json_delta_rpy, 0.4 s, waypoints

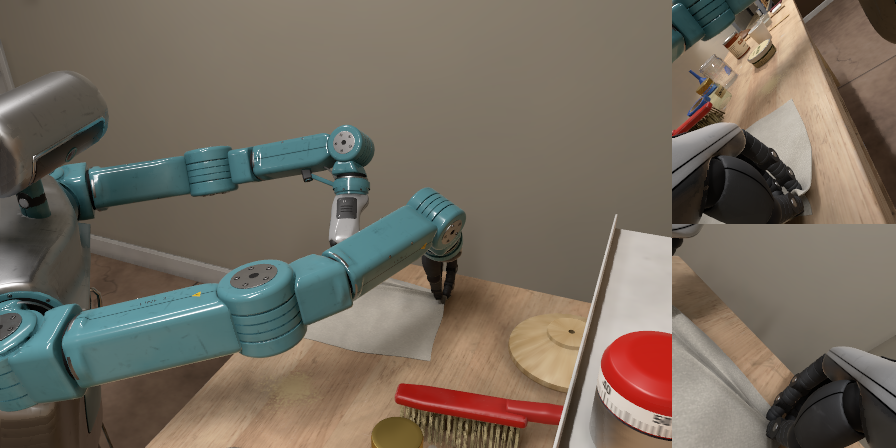R 743 -135 17, 0 0 -100, 66 75 0, 0, tips 15 44 122, 21 54 124, 4 53 124. L 614 -19 18, 0 0 -100, 38 93 0, 0, tips 16 -43 123, 23 -56 125, 4 -53 124. Camera 330 -939 642, 25 84 -48, 95 -31 -5

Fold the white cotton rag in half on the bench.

{"right": {"position": {"x": -6.3, "y": -9.3, "z": 19.5}, "rotation": {"roll": 1.0, "pitch": -0.6, "yaw": 0.1}, "thumb": {"thumb_x": 5.0, "thumb_y": 30.9, "thumb_z": -16.9}, "index": {"index_x": -1.9, "index_y": -20.4, "index_z": -10.2}, "middle": {"middle_x": 1.0, "middle_y": -10.8, "middle_z": -5.1}}, "left": {"position": {"x": -6.9, "y": -9.0, "z": 20.7}, "rotation": {"roll": 1.3, "pitch": -0.8, "yaw": -1.0}, "thumb": {"thumb_x": 4.0, "thumb_y": -31.4, "thumb_z": -17.2}, "index": {"index_x": -3.5, "index_y": 22.8, "index_z": -11.0}, "middle": {"middle_x": 0.7, "middle_y": 9.3, "middle_z": -4.3}}}
